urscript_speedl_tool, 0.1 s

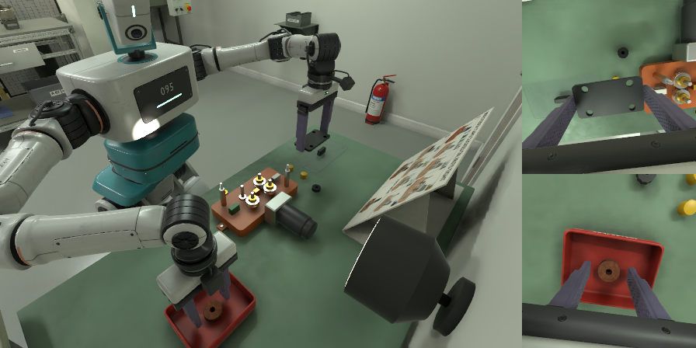R -107 545 241, 0 100 -1, 69 1 73, 62. L 154 429 687, 0 100 0, -69 0 -73, 111. Base. Camera 575, -1 64 77, 100 1 0

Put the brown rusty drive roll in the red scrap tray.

speedl(in_tool([-0.004, 0.010, -0.128, 0.00, 0.00, 0.00]), a=5) # right
rq_move(131) # right
speedl(in_tool([0.000, 0.000, 0.000, 0.00, 0.00, 0.00]), a=5) # left
rq_move(53) # left
set_base([0.000, 0.000, 0.00])
